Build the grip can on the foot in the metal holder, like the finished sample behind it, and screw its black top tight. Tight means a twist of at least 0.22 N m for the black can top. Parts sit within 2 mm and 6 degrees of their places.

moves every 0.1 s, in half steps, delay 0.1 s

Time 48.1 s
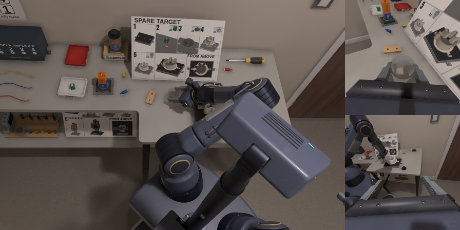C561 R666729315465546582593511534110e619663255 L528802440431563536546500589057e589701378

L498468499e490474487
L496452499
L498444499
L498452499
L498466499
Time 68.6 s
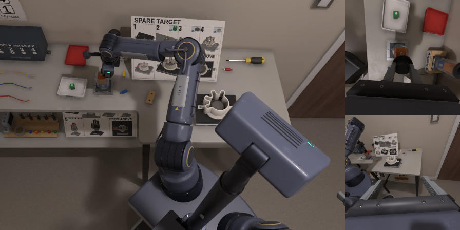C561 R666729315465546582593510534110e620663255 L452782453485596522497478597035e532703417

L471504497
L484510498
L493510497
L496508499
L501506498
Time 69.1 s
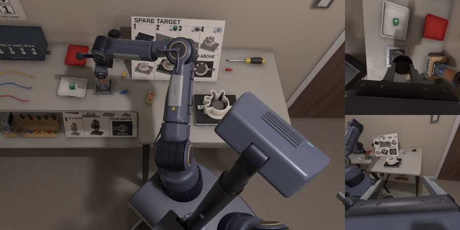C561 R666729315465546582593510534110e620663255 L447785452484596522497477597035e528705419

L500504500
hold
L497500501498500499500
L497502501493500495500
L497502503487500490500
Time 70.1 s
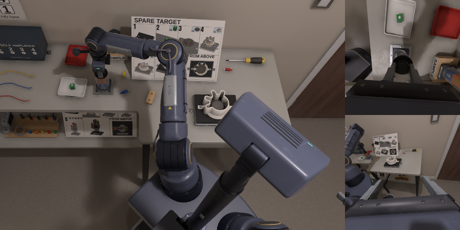C561 R666729315465546582593510534110e620663255 L446787453498600501495499600035e518714422

L500506496497500497500
hold
hold
hold
L499502497500542500500
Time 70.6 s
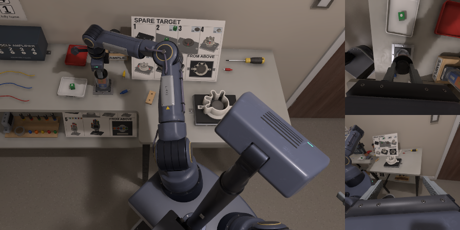C561 R666729315465546582593510534110e620663255 L446788453500600500499500600035e517714422

L499504497500584500500e494496498
L498504499500600500500
L498504499500600500500
L498504499500602500500
L498504499500602500500
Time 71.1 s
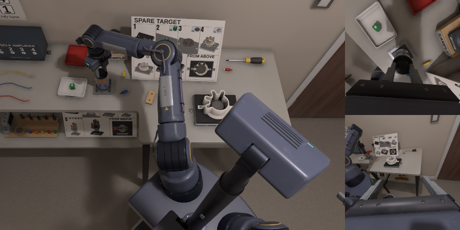C561 R666729315465546582593510534110e620663255 L446788453500600500580500560035e515711420

L500504500500600500500
L500504500500600500500
L500502500500602500500
L500502500500604500500
L501502498500600500500
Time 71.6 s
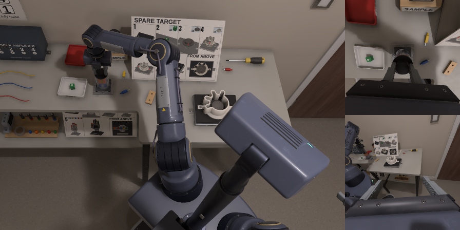C561 R666729315465546582593510534110e620664255 L446788452500600500598500479035e512706418

L501502498500600500500
L501502498500602500500
L501502498500600500500
L501500498500602500500
L501500498500600500500
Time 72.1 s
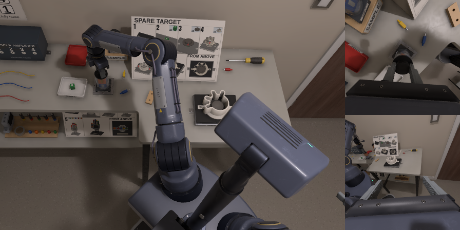C561 R666729315465546582593510534110e620664255 L446788453500600500531500405035e508701414

L501500498500600500500
L501500496500594500500
L501498496501558498500
L501498498500520500500
hold
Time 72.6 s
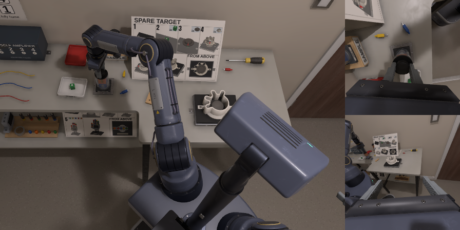C561 R666729315465546582593510534110e620664255 L446788453500600500477500403035e506698412

hold
L501500498500500500514
L501500498500500500511
hold
hold
L499498497
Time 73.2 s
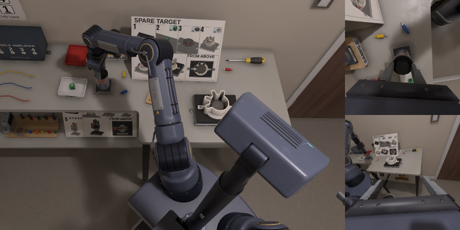C561 R666729315465546582593510534110e620663255 L446788453500600500477500403046e506698412

hold
L499498497500492500500
L499496497500454500500
L500496500500414500500
L501496498500396500500e519518516
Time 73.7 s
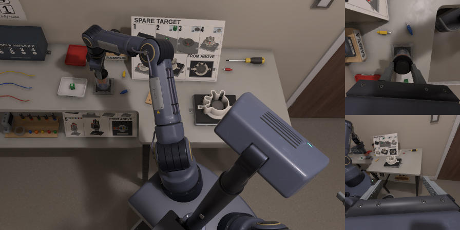C561 R666729315465546582593510534110e620663255 L446788453500600500521500402046e507700413

L501496498500394500500
L501498498500392500500
L499498497502394501500
L499498497502390501500
L499498497500392500500
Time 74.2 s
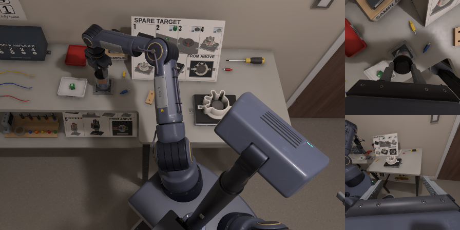C561 R666729315465546582593510534110e620663255 L446787452500600500591500458046e511705417

L501500498500394500500
L501500498500394500500
L501498498500392500500
L499498497500392500500
L499498497500392500500
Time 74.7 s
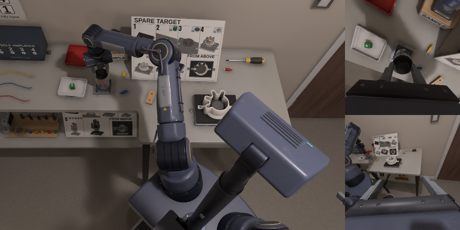C561 R666729315465546582593510534110e620663255 L446787453500600500577500564046e514710420

L499500497500392500500
L501498498500390500500
L501498498500394500500
L499498497500394500500e509524510
L499500497500392500500
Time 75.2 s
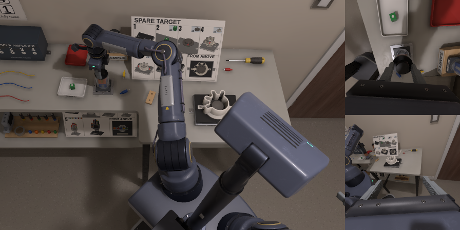C561 R666729315465546582593510534110e620663255 L446787453500600500495500600046e516715422

L501498498500390500500
L499498497500392500500
L501498498500394500500
L501498498500392500500
L501498498500394500500
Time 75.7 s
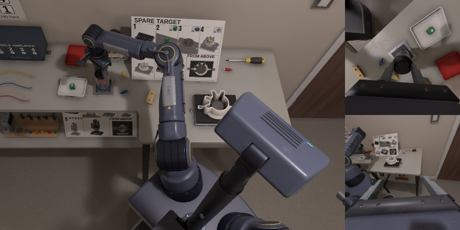C561 R666729315465546582593510534110e620663255 L446787453500600500407500538046e518719424

L499498497500392500500
L499498497500392500500
L499498497500392500500
L499500497500394500500e502520505
L499498497500400500500
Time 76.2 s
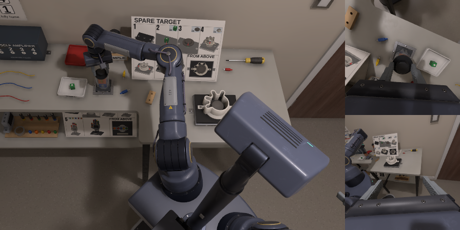C561 R666729315465546582593510534110e620663255 L446787453500600500414500449046e519723425

L499498497500438500500
L499498497501480498500
hold
L501498498500500500460
L501498498500500500460
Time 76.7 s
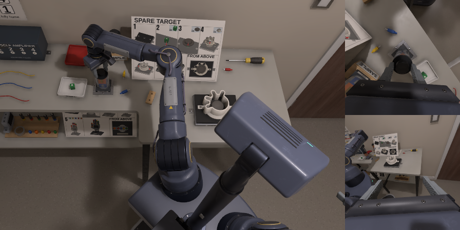C561 R666729315465546582593510534110e620663255 L446787453500600500432500427046e519724425

L499498497500500500460
L499498497
L499498497502500501464
hold
L499498497500508500500
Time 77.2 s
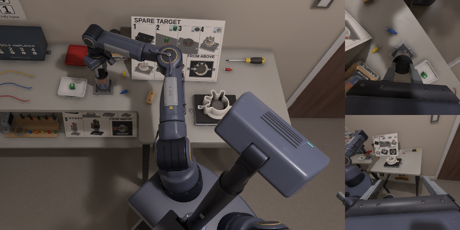C561 R666729315465546582593510534110e620663255 L446787453500600500432500427035e519724425

L501500498500544500500
L501500498500584500500
L499500497500602500500
L499500497500602500500e496494499
L499500497500604500500
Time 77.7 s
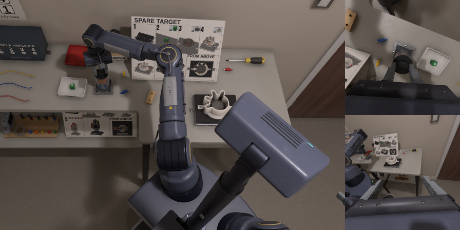C561 R666729315465546582593511534110e620663255 L446787453500600500400500491035e518722425

L499502497500602500500
L499502497500606500500
L499502497500606500500
L499502497500606500500
L499502497500602500500
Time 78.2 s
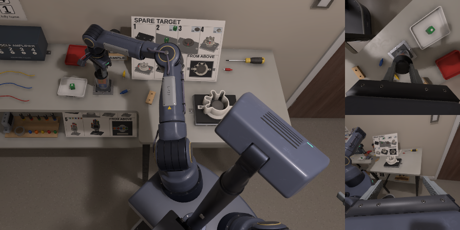C561 R666729315465546582593510534110e620664255 L446787453500600500438500579035e518717423

L499502497500602500500e494492498
L498502499500604500500
L498502499500604500500
L498502499500602500500
L498502499500604500500
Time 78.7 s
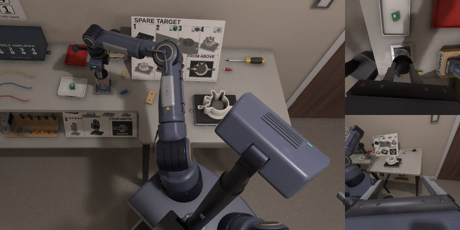C561 R666729315465546582593510534110e620664255 L447787453500600500530500595035e516714422

L498502499500604500500
L498502499500602500500
L498502499500606500500
L498502499500604500500
L498502499500604500500
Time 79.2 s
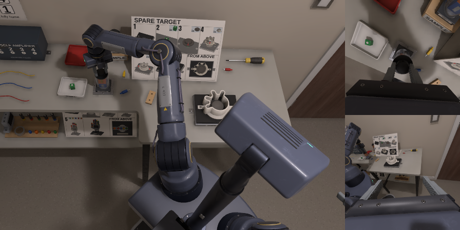C561 R666729315465546582593510534110e620664255 L446787453500600500599500517035e513708419

L498502499500604500500
L498502499500604500500e492488493
L498502499500604500500
L498502499500604500500
L498502499500604500500
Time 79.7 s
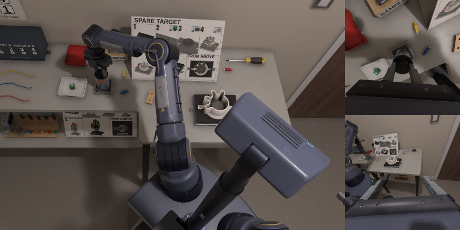C561 R666729315465546582593510534110e620663255 L446787452500600500575500434035e511704417

L498502499500604500500
L498500499501606498500
L498500499501604498500
L499500497500602500500
L501500498500598500500
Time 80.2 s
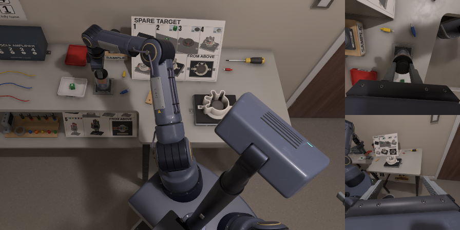C561 R666729315465546582593511534110e620663255 L446788453500600500478500402035e506699413

L499500497500562500500
hold
L499500497500502500500
hold
L499500497500500500514
L499500497500500500511
hold
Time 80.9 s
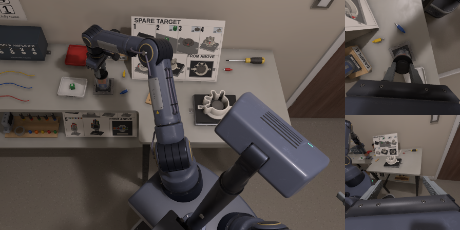C561 R666729315465546582593510534110e620663255 L446788453500600500460500408035e505698412

hold
hold
hold
L501498498500492500500
L501498498500454500500
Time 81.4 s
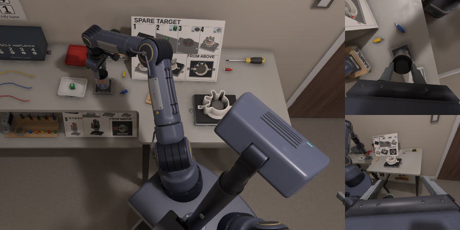C561 R666729315465546582593510534110e620663255 L445788453500600500463500407046e505698412

L501498498500414500500
L501498498500396500500
L500498500500394500500
L501498498500390500500
L499500497500390500500
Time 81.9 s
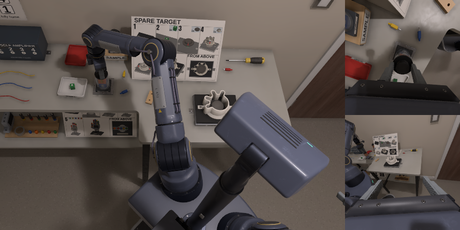C561 R666729315465546582593510534110e620663255 L446788452500600500552499415046e509702415

L499498497502392501500
L501498498500394500500
L501498498500394500500
L499500497500390500500e516526515
L499498497500394500500
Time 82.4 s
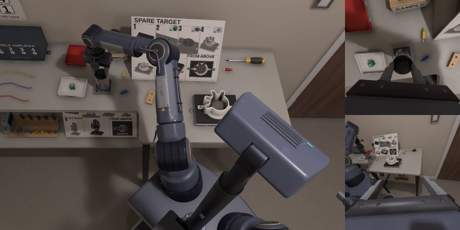C561 R666729315465546582593510534110e620663255 L446788452500600500600500502046e513708419

L500498500500394500500
L498498499499394502500
L499500497500392500500
L501500498500392500500
L501498498500392500500
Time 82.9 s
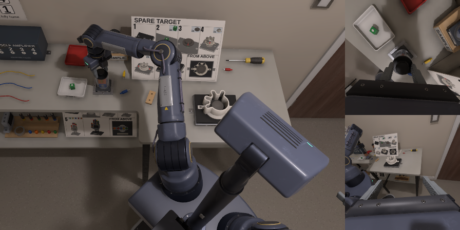C561 R666729315465546582593510534110e620664255 L446788453500600500551500586046e515713421

L501498498500392500500
L499500497500392500500
L499498497500392500500
L499498497500390500500
L501498498500390500500
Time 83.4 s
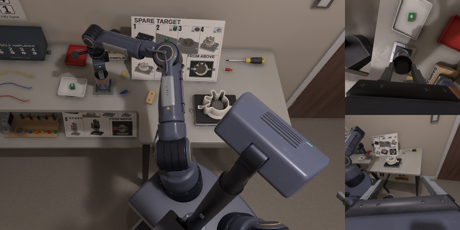C561 R666729315465546582593510534110e620664255 L446788453500600500443500582046e517717423

L501498498500392500500
L501498498500394500500e509518505
L501498496500392500500
L501498498500392500500
L499498497500392500500
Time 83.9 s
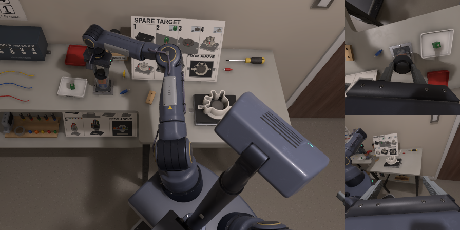C561 R666729315465546582593510534110e620663255 L446788453500600500400500495046e519721424

L499498497500390500500
L499498497500398500500
L499500497500440500500e501512503
L499500497500478500500
hold
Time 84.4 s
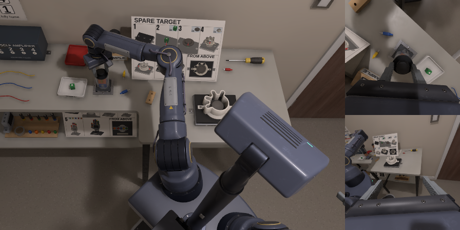C561 R666729315465546582593511534110e620664255 L446788453500600499420500440046e519724425

L501496498501500498460
L501498498501502498460
L499498497500500500460
hold
hold
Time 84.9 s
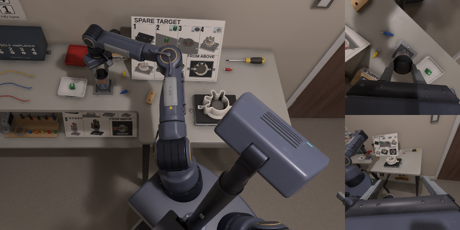C561 R666729315465546582593510534110e620664255 L446788453500600499420500440035e519724425

L501498498502502501465
L501498498502508501500
L501500498500546500500
L501500498500586500500
L499500497500604500500
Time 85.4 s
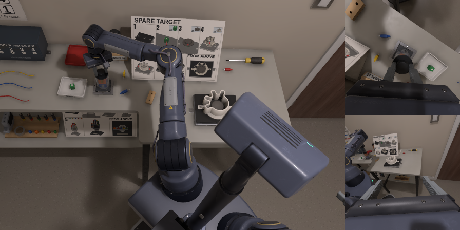C561 R666729315465546582593510534110e620664255 L446788453500600500402500480035e519723425

L499500497500608500500e498496499
L499500497500608500500
L499500497500608500500
L499500497500608500500
L498502499500608500500
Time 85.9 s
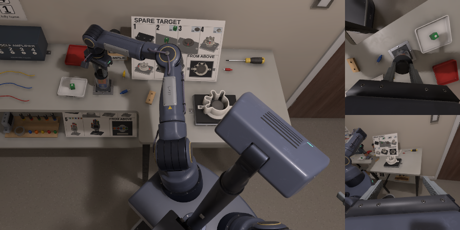C561 R666729315465546582593510534110e620663255 L446788453500600500432500574035e518719424

L498502499500606500500
L498502499500610500500
L498502499500608500500
L498502499500608500500
L496502499500606500500
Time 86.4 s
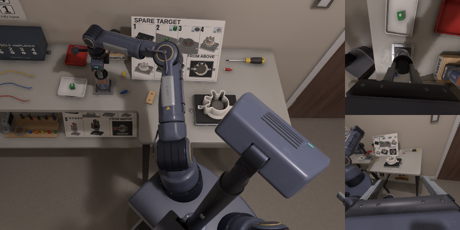C561 R666729315465546582593511534110e620663255 L447788453500600500519500598035e516714422

L496502499500606500500e493488495
L498502499500608500500
L498502499500610500500
L498500499500608500500
L498500499500608500500
